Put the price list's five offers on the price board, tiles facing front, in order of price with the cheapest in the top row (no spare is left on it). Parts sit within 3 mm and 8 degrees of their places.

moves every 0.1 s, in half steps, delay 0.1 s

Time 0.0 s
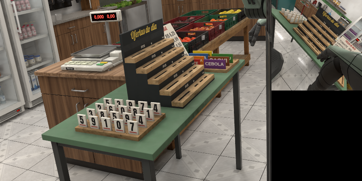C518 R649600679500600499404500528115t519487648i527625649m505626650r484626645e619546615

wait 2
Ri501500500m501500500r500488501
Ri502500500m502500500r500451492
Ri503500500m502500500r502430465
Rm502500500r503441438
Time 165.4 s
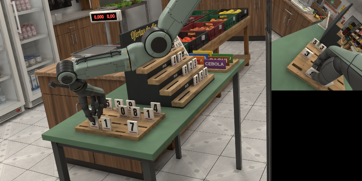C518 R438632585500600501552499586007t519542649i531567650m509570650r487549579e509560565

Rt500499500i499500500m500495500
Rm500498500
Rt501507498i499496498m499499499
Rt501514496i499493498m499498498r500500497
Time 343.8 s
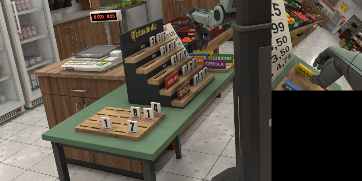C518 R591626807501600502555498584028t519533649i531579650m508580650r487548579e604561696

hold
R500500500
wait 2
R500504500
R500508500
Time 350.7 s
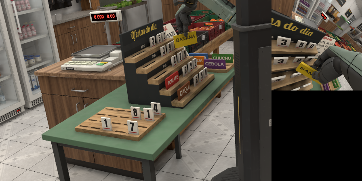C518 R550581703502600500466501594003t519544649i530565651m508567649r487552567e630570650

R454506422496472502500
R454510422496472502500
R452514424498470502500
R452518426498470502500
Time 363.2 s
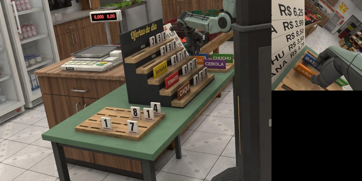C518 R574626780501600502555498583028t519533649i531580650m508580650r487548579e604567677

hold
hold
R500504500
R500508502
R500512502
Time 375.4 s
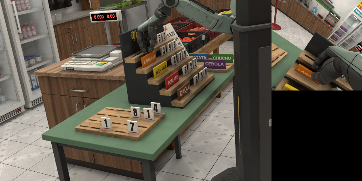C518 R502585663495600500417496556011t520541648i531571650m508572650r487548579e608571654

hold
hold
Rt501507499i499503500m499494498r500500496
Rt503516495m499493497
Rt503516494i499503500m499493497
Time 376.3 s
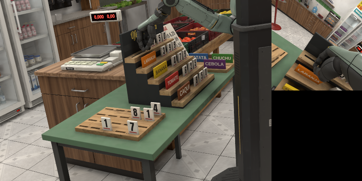C518 R503585663495600500417496556000t524563641i529577650m506560645r487547574e608571654

Ri498504500m500494496r500499498
Ri498504500m500494496r500499498
Rt500502499i498505500m500494496r500499498
Ri499505500m500494495
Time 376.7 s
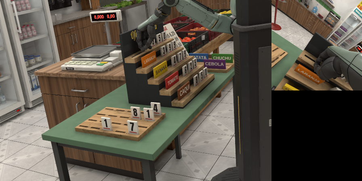C518 R503585663495600500417496556000t524568639i527583651m506553640r487546572e608571654

Ri500505501m501494496
Ri500505501m500495496
R500498502502502500500i500505500m500495495
R502496504502506500500m500495496
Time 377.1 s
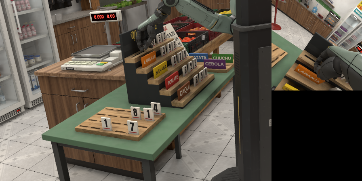C518 R503585663495600501417496556000t525568639i527590651m506547635r487545571e607570654

R509494507500510500500i500504500m500496496
R515494513500512502500i500505500m500497496
R522494520502514502500i500505500
R531494527502518502500i500504500m500498497
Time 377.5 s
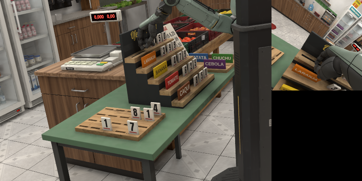C518 R506583666494600502423495563000t525568639i527595651m507544631r487545571e609571654

R542494536504522502500i500504500m500498497
R551494545504524502500i500504499
R556496555506528501500i500504499m500498497
R558498560506530501500i500504499m500498497
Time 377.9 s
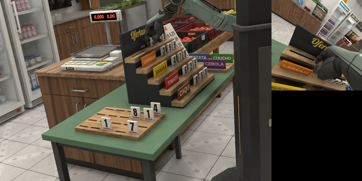C518 R516582676493600506436491576000t525568639i527600650m507543629r487545571e617571654

R563500564506532501500i500505500
R563502568506532501500m500498497
R559500568508532501500
R557500569508534499500m500498497
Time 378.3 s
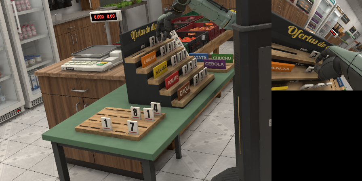C518 R530582691494599512456487589000t525568639i527605650m507543628r487545571e625571654

R557504569506534499500
R557508567506534499500m500498497
R557510565508534499500
R554512561508534497500m500498497
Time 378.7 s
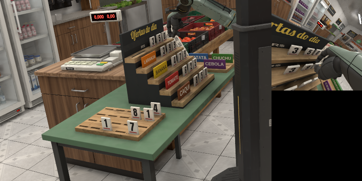C518 R543584706497599517480483597000t525568639i527605650m507542626r487545571e629570652

R550516561508534497500
R548522561508532497500
R550526559508532497500m500498497
R554528559508534497500
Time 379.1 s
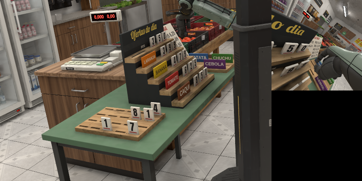C518 R553587717502598520501480598000t525568639i527605650m507542626r487545571e630570651

R559532562508534497500
R563538564508532497500m500498497
R565542566508530497500
R567546564508528497500
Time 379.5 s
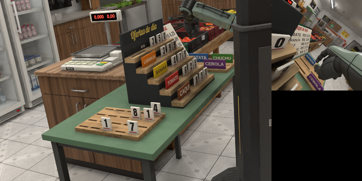C518 R568596733509597524527475593000t525569639i527605650m507542625r487545571e629570648

R567546562508524497500m501498497
R566546558508522497500
R568546555508520497500m500498497
R570544555510518497500
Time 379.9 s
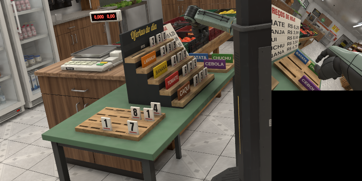C518 R583606746515595526542470586000t525569639i527605650m507542624r487545571e628570646

R572544551510516497500
R571546549510516497500m500498497
R569546545508514497500
R562544540508510495500
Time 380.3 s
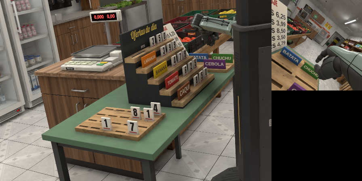C518 R599615757520594529552465578000t525569639i527605650m507542624r487545571e625570644

R552540533508510495500
R543536528508508497500
R534532523506506497500m500498497
R526532517504506498500
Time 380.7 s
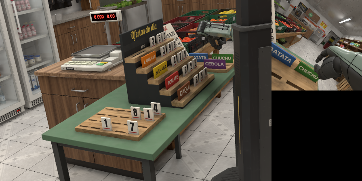C518 R609623763523592531555461573000t525569639i527605650m507542623r487545571e623571646

R517528510
R509524505502504500500
R504518504
R502514504
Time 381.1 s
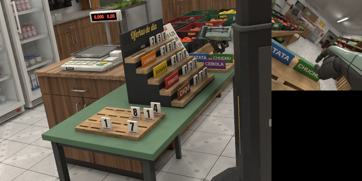C518 R612629765525591532558460571000t525569639i527605650m507542623r487545571e621571648

hold
hold
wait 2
Rm500496495
hold
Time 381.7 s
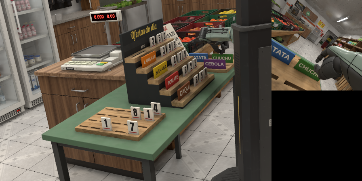C518 R612630765525591532557459571000t525569639i527605650m507541623r487545571e621571648

Rm500496495
Rm500496495
Rm500496495
Rm500496495
Rm500496495
Rm500496495
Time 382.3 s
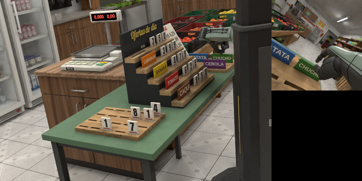C518 R612630765525591532557459571000t525568639i527605650m507537618r487545571e621571648

Rm500496495
Rm500496495
Rm500497495
Rm500497495
R500502500m500497495
R500504500m500497495
R500506502500502500500m500497495
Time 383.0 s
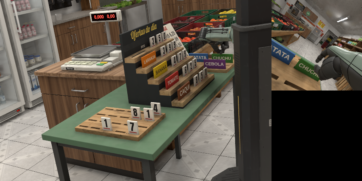C518 R612630765525591532557459571000t525568640i527605650m507536616r487545571e621571648

R498510502m500497495
R498514502m500497495
R500518502m500497495
R500520502m500497495
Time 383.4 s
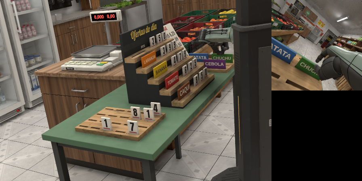C518 R612632766525591532558459571000t525568640i527605650m507536614r487545571e620571649

R500516504m500497495
R501514506m500497495
R501510508m500497495
R503506506m500497495
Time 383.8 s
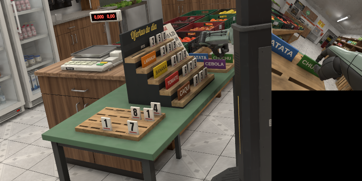C518 R612636767525591532558459571000t525568640i527605650m507535613r487545571e620571651

Rm500497495
Rm500497495
Rm500497495
Rm500497495
Ri500494500m501503501
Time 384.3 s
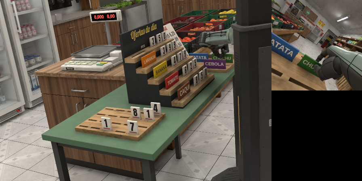C518 R612636767525591532558459571000t526568640i527605650m507535611r487545571e619571651

Ri501493500
Ri502495501m500503501
Ri501497501m500503501
Ri500496501m500503501
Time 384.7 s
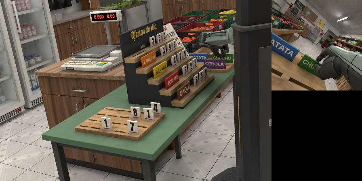C518 R612636767525591532558459571000t526569639i528598651m507538612r487545571e619571651

Ri500495500m500503500
Ri500494500m500502499
Ri500494500
Ri500495500m500501498
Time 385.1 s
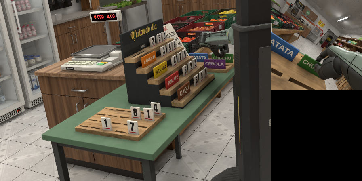C518 R612636767525591532558459571000t526570639i528592651m507540611r487545571e619571651

Rt497497502i500495500m500501499
Rt496494503i500495500
Rt495493503
Rt495492504
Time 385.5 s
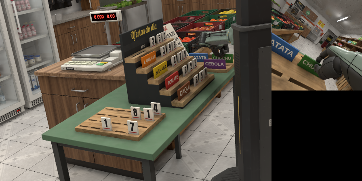C518 R612636767525591532558459571000t525568640i528589652m507540610r487545571e619571651

Rt495493503
hold
hold
hold
hold
